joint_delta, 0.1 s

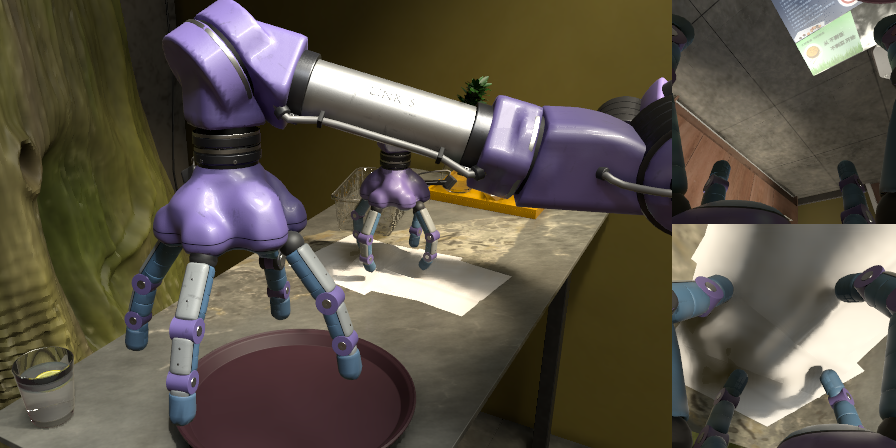R joints 38 24 51 56 -113 -34, 660 -516 36, 0 1 -100, 56 83 1, 128, tips 0 -74 179, 74 0 179, 0 74 179, -74 0 179. L joints 70 -3 35 43 -136 131, 788 245 280, -2 12 -99, -19 -98 -11, 195, tips 0 110 179, 110 0 179, 0 -110 179, -110 0 179. Camera 629 834 660, 10 -92 -39, -99 -11 -1

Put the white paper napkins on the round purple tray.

R497500505498502499501t500500500i500500500m500500500r500500500 L499499501500499500500
